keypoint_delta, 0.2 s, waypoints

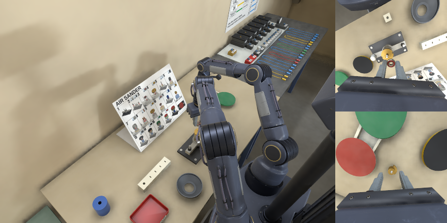R 198 907 1016, 0 100 0, 2 0 -100, 46. L 136 771 677, 0 100 0, -93 0 -37, 24. Base. Camera 969, -1 72 70, 100 1 0

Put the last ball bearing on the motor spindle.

R500500500 L512514506510500505490499496 B500500500
